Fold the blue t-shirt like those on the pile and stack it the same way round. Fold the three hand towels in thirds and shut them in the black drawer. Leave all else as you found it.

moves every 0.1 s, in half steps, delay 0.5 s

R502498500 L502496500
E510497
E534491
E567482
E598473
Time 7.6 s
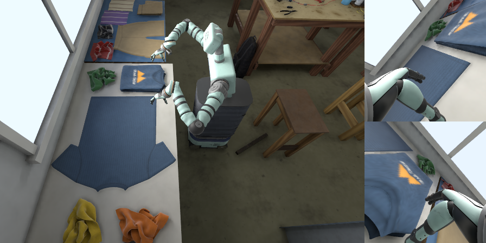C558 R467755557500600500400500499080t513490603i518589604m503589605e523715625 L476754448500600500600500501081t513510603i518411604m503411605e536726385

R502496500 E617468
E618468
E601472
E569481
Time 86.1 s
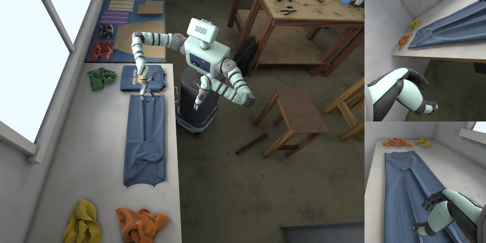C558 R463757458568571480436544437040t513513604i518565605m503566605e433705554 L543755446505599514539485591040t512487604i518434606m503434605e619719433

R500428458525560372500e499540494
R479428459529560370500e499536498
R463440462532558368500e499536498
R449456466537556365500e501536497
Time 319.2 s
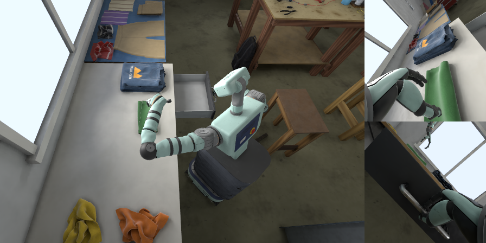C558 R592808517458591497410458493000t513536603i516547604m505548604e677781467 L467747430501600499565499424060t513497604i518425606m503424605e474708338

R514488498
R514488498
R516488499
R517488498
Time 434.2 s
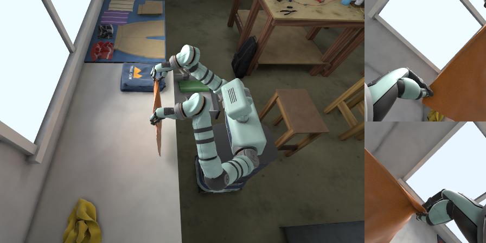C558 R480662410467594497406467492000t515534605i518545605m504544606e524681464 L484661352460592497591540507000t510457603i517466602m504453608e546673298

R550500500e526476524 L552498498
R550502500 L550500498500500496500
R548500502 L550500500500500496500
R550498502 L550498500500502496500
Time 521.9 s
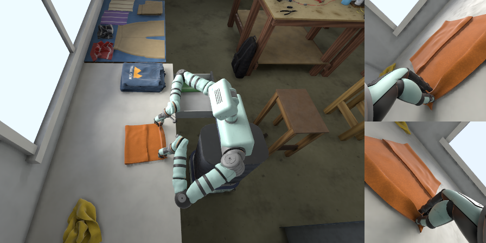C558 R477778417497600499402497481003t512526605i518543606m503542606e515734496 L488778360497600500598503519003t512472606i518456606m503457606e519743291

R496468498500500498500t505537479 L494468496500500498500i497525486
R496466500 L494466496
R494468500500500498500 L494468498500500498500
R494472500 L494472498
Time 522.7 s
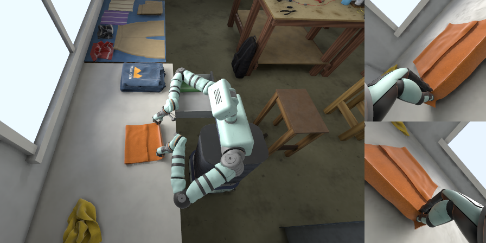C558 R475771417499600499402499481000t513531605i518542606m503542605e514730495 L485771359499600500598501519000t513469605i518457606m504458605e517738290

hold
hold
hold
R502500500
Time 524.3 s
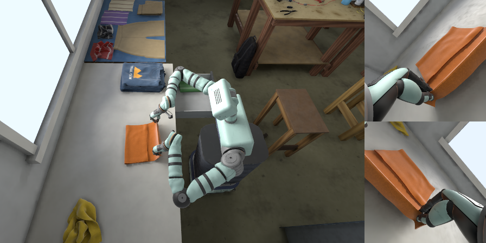C558 R471765416505600501402505481000t513531605i518542606m503542605e511725493 L481763359506600501598494518000t513469605i518457606m504458605e516732290

R460492493501502486500 L456490493503502486500
R460498493501502488500 L456498493503502488500
R460502493503502490500 L458502493501502488500
R458506493503502490500 L458506493501500490500
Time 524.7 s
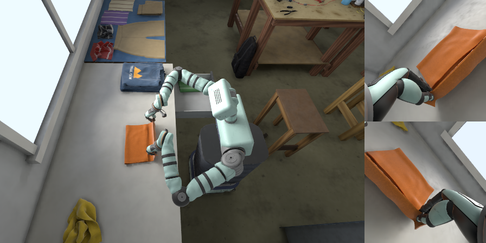C558 R465760415515599503403515483000t513531605i518543606m503542605e508721488 L473759357515599503597484517000t513469605i518457606m504458605e515730292

R458510495503502490500 L458510493501500492500
R462514495503502490500 L462516493501502492500
R466516493501502492500 L466518493503502492500
R472520496501502492500 L470522494503502492500
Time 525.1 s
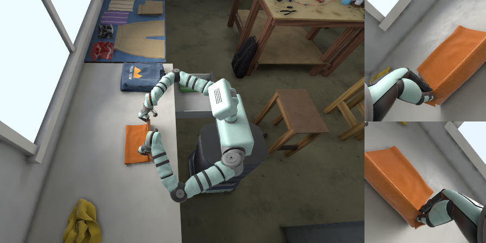C558 R456759414526596504405527484000t513531605i518543606m503542605e504721480 L464758356527596505595473515000t513469605i518457606m504458605e513730296

R476522496502502494500 L472528494501502492500
R478524496502502494500m501489494 L478530496500500494500e491522533
R482524497500500494500 L484528499500500496500
R488524499500500496500 L488528499500502496500
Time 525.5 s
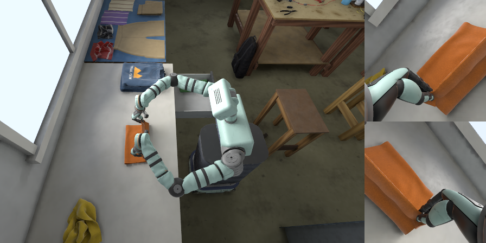C558 R447762412535593506408536486000t513531605i518543606m503542605e500722471 L454761354535593505592464514000t513469605i518457606m504458605e510731302

R492522499500502498500 L490524499500502496500
R498512500 L496514500
R502502500
L504496500
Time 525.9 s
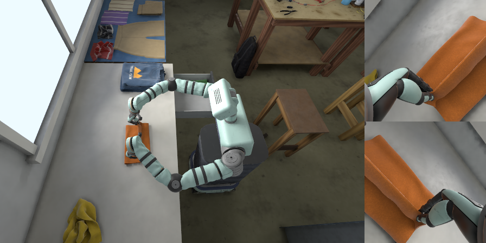C558 R441767411541591506410542488000t513531605i518542606m503542605e498724464 L448767353542591506590458512000t513469605i518457606m504458605e508734308

hold
hold
hold
R500498500 L498496500
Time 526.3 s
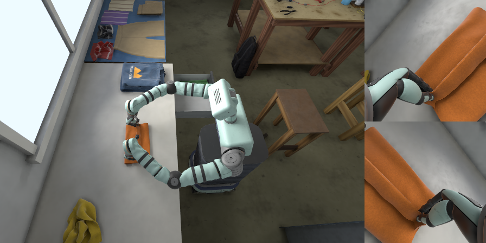C558 R439772411544590506411544488000t513531605i518542606m503541605e497727460 L445772353545589506588455511000t513469605i518457606m504458605e508737312

R496498500 L494494498
R494496498 L492494497
R494496498 L492496499
L496496500
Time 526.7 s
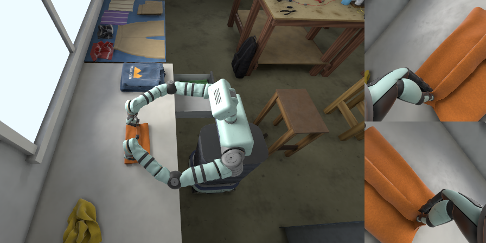C558 R439772411544590506411544488000t513531605i518542606m503541605e497727460 L445772353544589506589455511000t513469605i518457606m504458605e508737312

hold
hold
hold
hold
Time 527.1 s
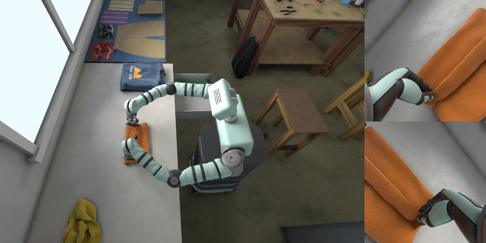C558 R437773411544590506411544488000t513531605i518542606m503541605e497727459 L443772353544589506589455511000t513469605i518457606m504458605e507736313

hold
R504496500 L504496498
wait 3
Rt504533482i497478488m501492495 Lt505466481i497522488m500509494
Rt502517492i499494496m500502498 Lt502482492i499506497m499499498
Rt500497498i499510499m500512500 Lt501503498i500491499m500488500
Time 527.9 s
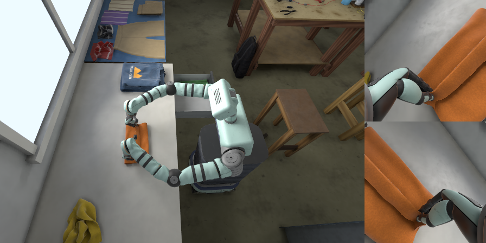C558 R437773411544590506411544488000t513531605i518542606m503541605e497727458 L442772353544589506589455511000t513469605i518457606m504458605e507735314

Rt499489500i499516501m500516501 Lt500511499i500485500m501484501
Rt500486500i499514499m501515501 Lt500514500i499485499m501484501
Rm500508501 Lt500510501i499490500m501492501
Rt500496500i500502499m500502500 Lt500504500i500497500
Rm500499500 Lt501500500i500501500
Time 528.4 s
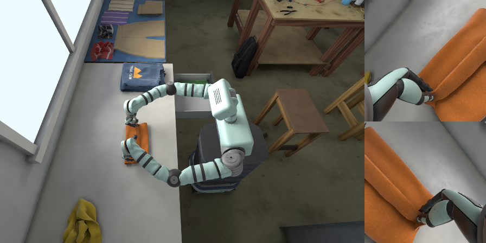C558 R437773411544590506411544488000t513531605i518544606m503543604e497727458 L442772353544589506589455511000t512469605i518456606m502458604e507735314

Rt500501501 Lt500499500m500501500
Ri500499500
Rt500501500
hold
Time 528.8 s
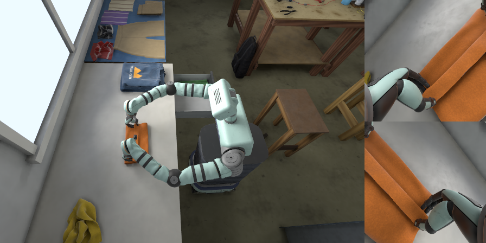C558 R437773411544590506411544488027t513520604i517559605m504560605e497727458 L442772353544589506589455511027t512480604i517441605m504441605e507735314

hold
R500484502500500502500 L502486500500498504500
R496474502500500506500 L498474500497498508500
R494468500499500510500 L494468500497500512500
R492468499499500512500 L490468499499500512500
R492466499497500514500 L490466499499500514500
R494466498497500516500 L490464501499500516500
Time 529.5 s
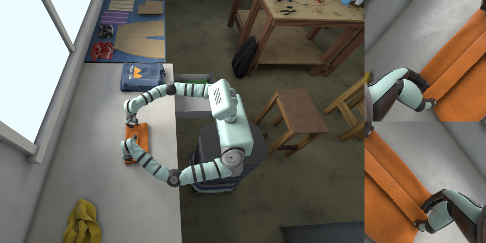C558 R436772411543590506411544488026t513520604i517559605m504559605e496726458 L442771353543590506589456512026t513480604i517441605m504441605e507735313

R496466496499502516500 L490464501497502516500
R496464494499502514500 L492464501497502516500
R494466494497500514500 L494468502499502514500
R496472494497500512500 L496472502499502512500
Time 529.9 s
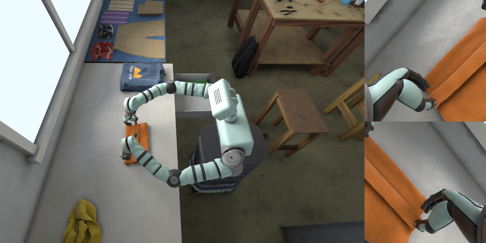C558 R434766411537593505408537488026t513520604i517559605m504559605e497724459 L440766352536593505592463512026t513480604i517441605m504441605e507733313

R500484498499502508500 L498482500
hold
R502496500500500500500
hold
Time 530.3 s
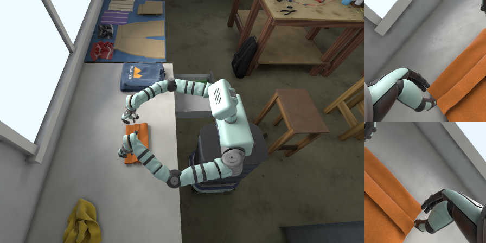C558 R432759410526597504404526488026t513520604i517559605m504559605e497722462 L437759353525597503596475512026t513480604i517441605m504441605e507731312

hold
R510498499499500508500t500496500i500503500m500503500 L510496501499500510500t500503500i500497500m499497500
R516498497499500518500t500491500i500509500m500509500 L516496503499500518500t500509500i500492500m499492500
R518498497498502522500t500486500i500514500m500514500 L518498503498500522500t500514500i500487500m500487500
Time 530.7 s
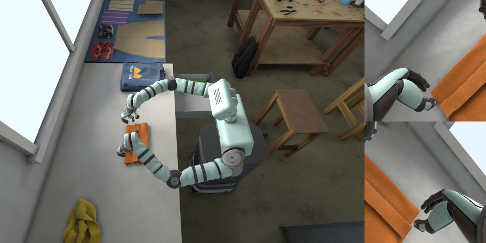C558 R431757409521598503403521489026t513520604i517559605m504559605e497721463 L436756353521598503597479511026t513480604i517441605m504441605e507730311

R518500499496502524500t500486500i500513500m500513500 L518502503498502524500t500514500i500486500m500486500
R518504499496502526500 L518504505498502524500i500491500
R518506497498502526500m500504500 L516504505498502526500
R518510495498500526500 L516508505496502528500
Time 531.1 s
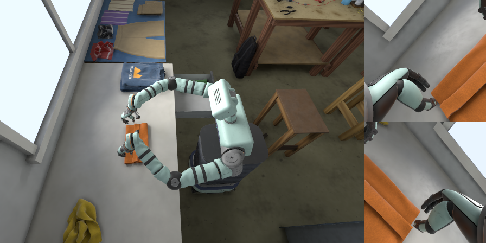C558 R432757409515599502402515488033t513517604i517562605m504562605e498722466 L437756353514599502598485512032t513483605i518438605m503438606e508732308

R516512495498500528500 L516512503496500528500
R516514497498502528500 L516514503498500528500
R516516499496502528500 L514514505498502528500
R514516497496502528500 L514516505498502526500
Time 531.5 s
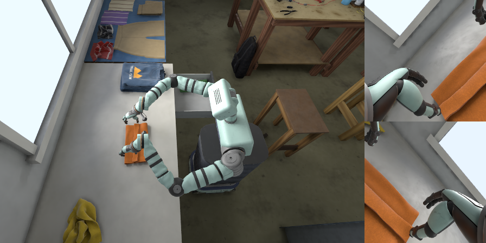C558 R435758408498600500401498490058t513504604i517575605m504575605e500724472 L439757354498600501599502511058t513496605i518425605m503425606e511735303

R512518495498502526500 L512518505498502526500
R510524497498500526500 L510522505498502526500
R508528497498500526500 L508528505498500524500
R508532497498500522500 L506534504498500522500
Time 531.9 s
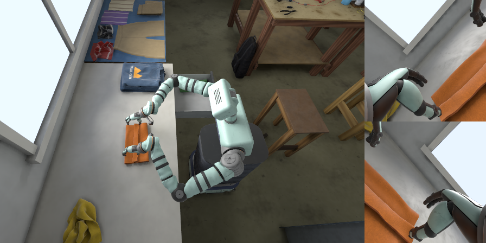C558 R438762408474597498404474491060t513503604i517575605m504575605e503730479 L442761355474596498596526509060t513497605i518425605m503424606e515743297

R508534499499500520500 L506536504499500520500
R506522498 L504522502499500512500
R504506498500500504500
hold
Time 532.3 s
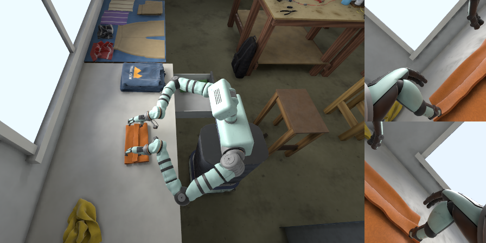C558 R439767407458590497410457492060t513503604i517575605m504576605e505736480 L443765356458591497590542508060t513497605i518425605m503424606e518749295

R502498500
L502498500
hold
hold
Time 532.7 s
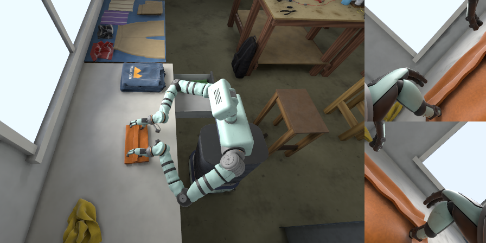C558 R439772406447585496415447493060t512503604i517575605m504576605e507744481 L443771356447585496585553508060t512497605i518425605m503424606e522755294

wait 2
Rt501500500 L500498500
hold
Lt501501500
Rt501499500
hold
R498496500 L500496498
R494496500 L496496496500500502500
R492494499e494490496 L494494496
R488494501 L492494495
R486492501 L490494497
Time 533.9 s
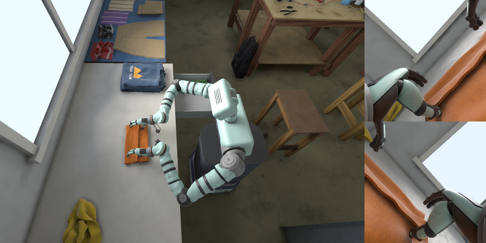C558 R439772406447585496415447493059t513503604i517575605m504576605e507744481 L443771357448585496585552508060t513497605i518425605m503424606e522755294

R488492499 L488492499t499500500e492486503
R488490499500500498500 L488490499
R490488499t499500500 L490486499500502498500
R494486498500500496500 L494484500500502496500
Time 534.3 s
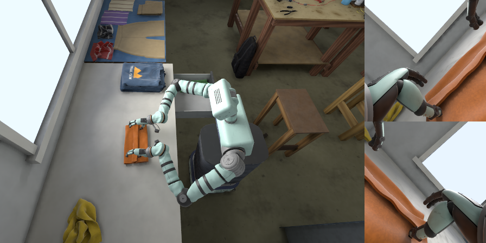C558 R438772406447585496415447493060t513503604i517575605m504576605e507743480 L442771356447585496584553508060t513497605i518425605m503424606e522755294

R496484500500500496500 L496484498500500496500
R498486500 L498488498
R500492500 L500492500
hold
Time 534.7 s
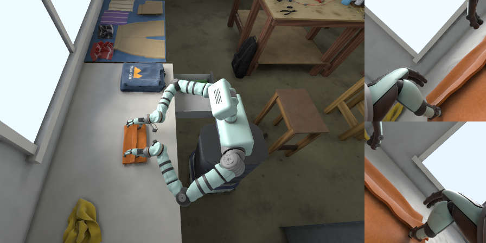C558 R434771406448586496415448493060t513503604i517575605m504576605e506741479 L439770355447585496585553507061t513498605i518425605m503424606e520752294

hold
hold
R502496500500500498500 L502496500500500498500
R496494500500500496500 L496494500500500496500
